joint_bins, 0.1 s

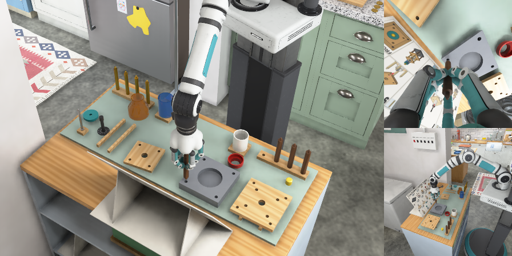R joints -25 56 74 0 49 -79, 648 278 143, 0 0 -100, -24 97 0, 11, tips 0 -12 145, 11 -3 147, 8 11 146, -9 12 146, -14 -4 147. Torso joints 878. Base. Camera 1360 1018 1333, -50 -50 -71, -72 69 2

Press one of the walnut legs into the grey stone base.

128 129 128 128 126 127 24 128 128 128 128 128 128 128 128 128 128 128 128 128 128 128 128 128 128 128
